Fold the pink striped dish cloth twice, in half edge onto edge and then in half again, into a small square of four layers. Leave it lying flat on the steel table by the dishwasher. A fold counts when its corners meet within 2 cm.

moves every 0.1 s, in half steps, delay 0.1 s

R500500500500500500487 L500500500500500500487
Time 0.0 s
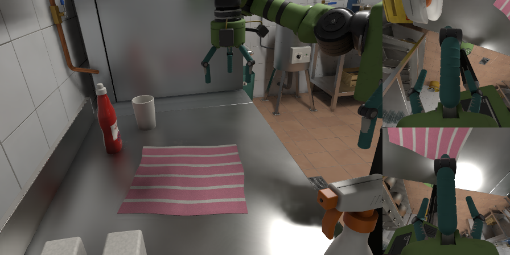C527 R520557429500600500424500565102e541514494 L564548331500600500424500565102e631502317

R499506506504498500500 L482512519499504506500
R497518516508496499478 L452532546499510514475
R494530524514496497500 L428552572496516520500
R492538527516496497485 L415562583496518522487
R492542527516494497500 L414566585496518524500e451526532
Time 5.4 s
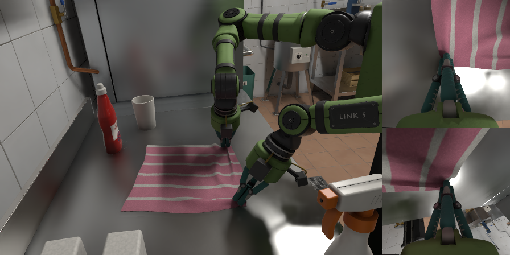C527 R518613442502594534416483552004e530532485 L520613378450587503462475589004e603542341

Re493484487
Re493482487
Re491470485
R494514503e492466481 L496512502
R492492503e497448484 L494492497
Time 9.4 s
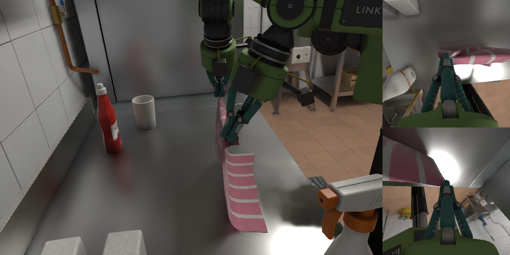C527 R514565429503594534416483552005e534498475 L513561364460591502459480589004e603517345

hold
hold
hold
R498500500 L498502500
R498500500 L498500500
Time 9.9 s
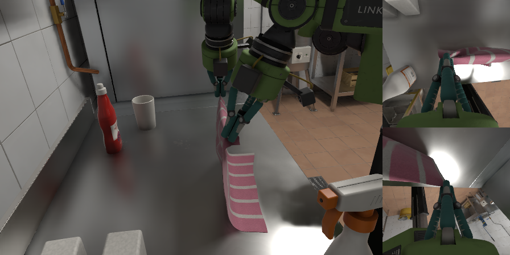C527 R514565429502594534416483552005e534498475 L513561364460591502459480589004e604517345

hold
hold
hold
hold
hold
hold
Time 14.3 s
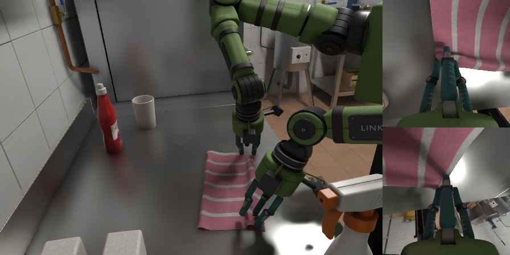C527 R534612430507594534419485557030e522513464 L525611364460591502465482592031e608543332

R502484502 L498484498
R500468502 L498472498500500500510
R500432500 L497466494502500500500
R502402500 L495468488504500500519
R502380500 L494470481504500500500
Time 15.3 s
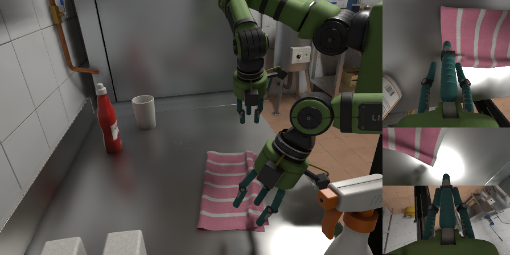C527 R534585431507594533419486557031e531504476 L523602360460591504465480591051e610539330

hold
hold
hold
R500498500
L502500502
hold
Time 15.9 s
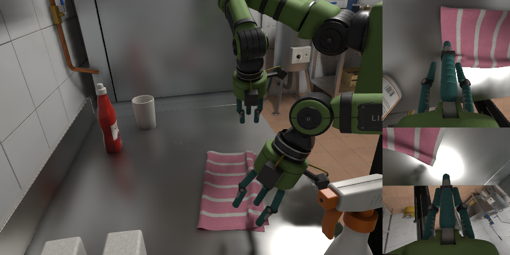C527 R534585431507594534419486557031e531504476 L523603360460591505465480591051e610540330

hold
hold
hold
R498500498498502500500
R492500497496508502500
R482502494494518503500
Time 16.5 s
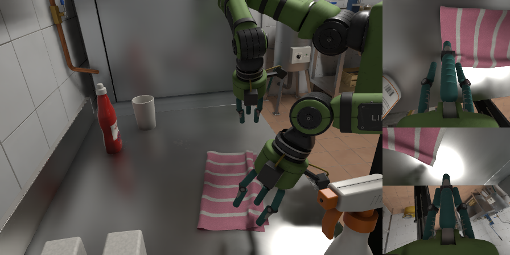C527 R534585431507594533419486557031e531504476 L523603360460591505465480591051e610539329

R471504491490528505500e502524520
R459506488487536507500e501536530
R449510488485544507500e499554534
R443514485483552507500e499564536
R437518483482560504500e497574532
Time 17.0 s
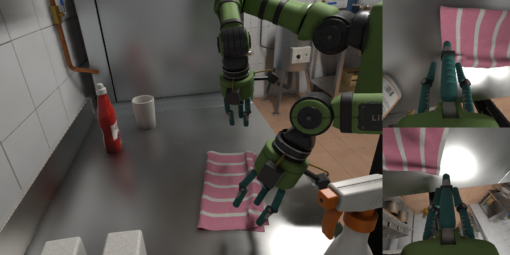C527 R525587428511597521441490580031e531513482 L523603360460591505465480591051e610539329

R436524478482564502500e494586524
R436530472482566498500e491594513
R439538465484568495500e484600499
R442544453487566491500e479602484
R447548441489564487500e477602464
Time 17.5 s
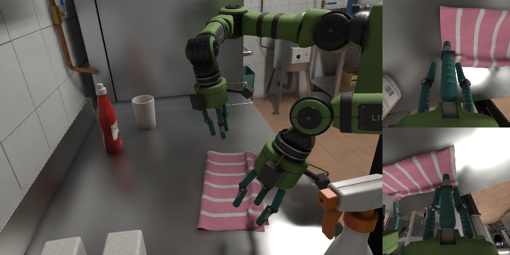C527 R511594421519598500488502599031e529534485 L523603360460591505465480591051e610539329

R454548428493560485500e474594448
R463546417497554484500e470586427
R470540405501548484500e469574413
R477534398505542486500e470558403
R481524394509538489500e473544395
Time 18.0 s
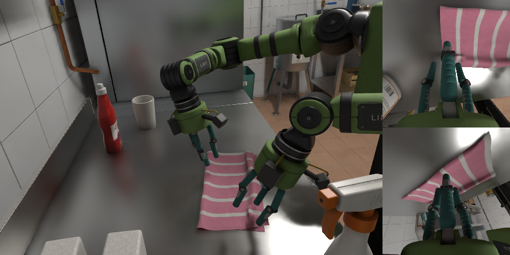C527 R503603405528595489526504596031e524550473 L523603360460591504465480591051e610539329

R487512395513534493500e475524393
R491502397514530497500e479510394
R494492403514524499500e483498398
R496486411514520503500e488492405
R496480423514518505500e491484415
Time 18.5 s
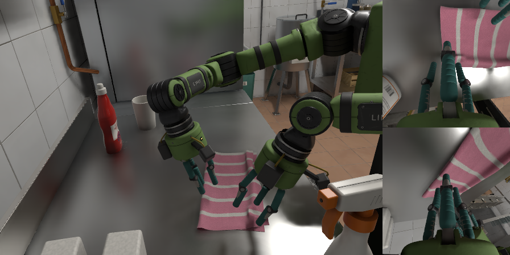C527 R500604382531595491548492587031e519556449 L523603360460591504465480591051e610539329

R495480435511516507500e494478429
R496480451510512505500
R497484464508510505500
R498488478
R499494488
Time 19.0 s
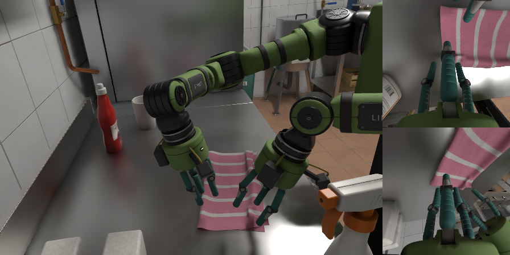C527 R499600369526596497558487581031e518552432 L523603360460591504465480591051e610539329

hold
R500500500500500502500
hold
hold
R521500538510510505500
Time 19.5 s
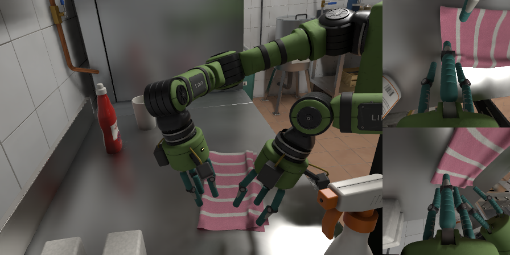C527 R499600369525597497558487580031e518552432 L523603360460591505465480591051e610539329

R540500578517518511500
R555498609525526516500
R560498616525526516500
R563498614527528514500
R561500612527526514500 L500502498500500500496
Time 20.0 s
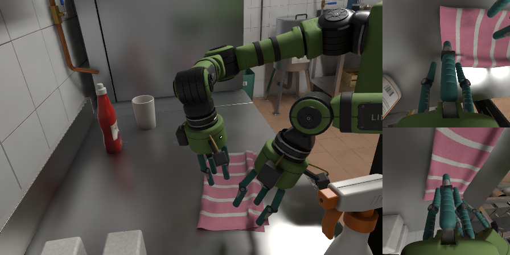C527 R509599387516598507571484569031e517551448 L523602360460591505465480591051e610539329

R559502611527526514500 L502502500
R559504611527526514500 L503504506500500500486
R559506611525526514500 L511506515
R559512607525526514500 L516510519500500500484
R554522599523524514500 L518518524
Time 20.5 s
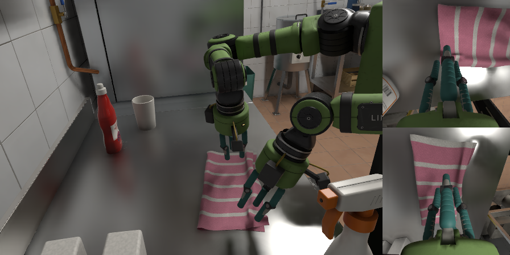C527 R522600412507597524585482549031e521547466 L524603361460591505465480591032e610540329

R547532586521522512500 L518524524e500502500
R531540557513514507500 L513530517
R514542527 L505532508
R503544508 L502534502
R500542500 L500532498500500500506
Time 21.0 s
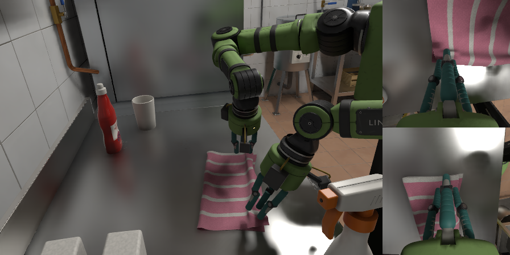C527 R529608426503594533591483537031e524544476 L527609365460591505465480591021e610541329

R502530502 L498522498
R503514506 L496510498500500500511
R503508510 L496506496
R503508512 L495508494500500498505
R501508512 L495506494
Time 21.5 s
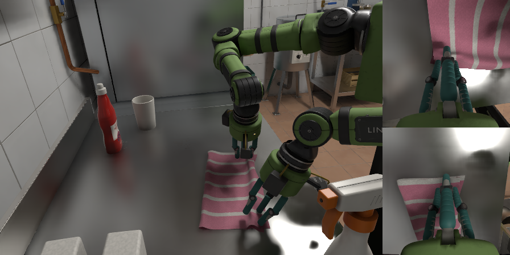C527 R530612427504594533591483537030e525545476 L527612365459591505465479591037e610543330

R503506514 L495506494500500500505
R503508514 L495506494
R503508514 L495506494
L495506494
R499506508
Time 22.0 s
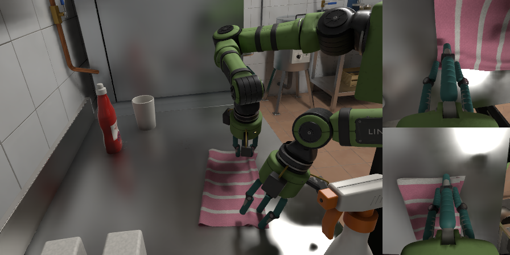C527 R531612428504594533591484537030e525544478 L526611364459591506465479591043e610544330

R499498506 L496498496
R499490506 L496490496
R500476504 L496476496
R498462500502500500500 L496462498498500500508
R497450492 L487456489
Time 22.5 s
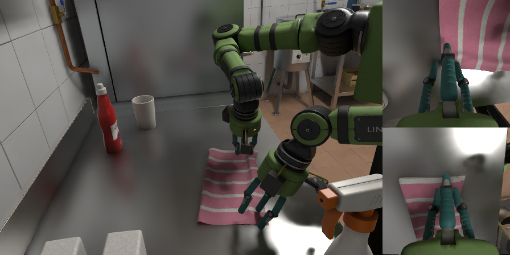C527 R531608429504594533591483537031e526542479 L526608363459591505465479591043e610542329

R493450485 L475460482500500500500
R491464485 L475474482
L487488491
hold
hold
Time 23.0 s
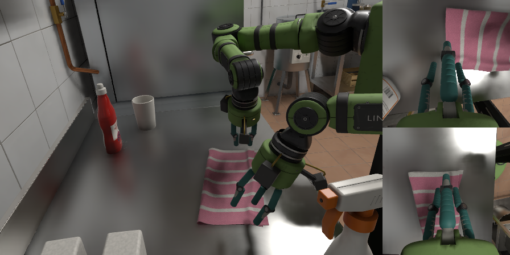C527 R529601427504594534591483537031e525542478 L522603361460591505465480591051e609540331

hold
hold
hold
hold
R502500500502486500500
R502502502502472500500
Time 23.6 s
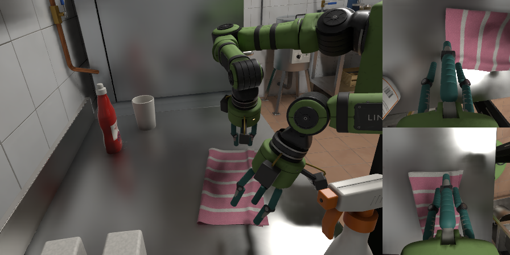C527 R529602427504594534591483537031e525542477 L522603361459591505465480591051e609540331

R504502502504462500500 L500500500
R504502502504460502500
R504502500504458502500
R504504502504458500503
R504506502506458501500
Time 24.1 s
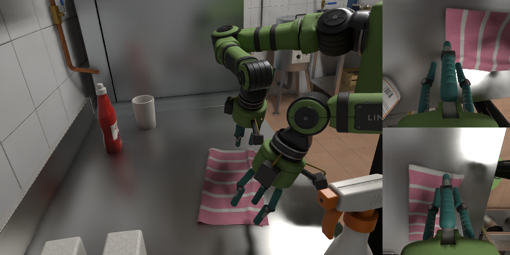C527 R530602428494593536579482559031e524543476 L522603361459591505465480591051e609540331

R504508502506460501500
R504512500504460500500
R502516500504462500500
R502528500502470500500
R502538502502482500500
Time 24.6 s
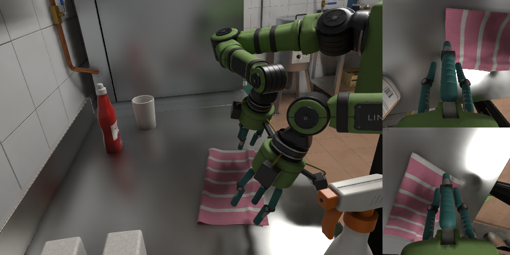C527 R531604428482592536557480580034e524545475 L522603361459591505465479591051e609540331

R502544502
R500542500500498500506
R502528502
R502512504500500500513
R503508506
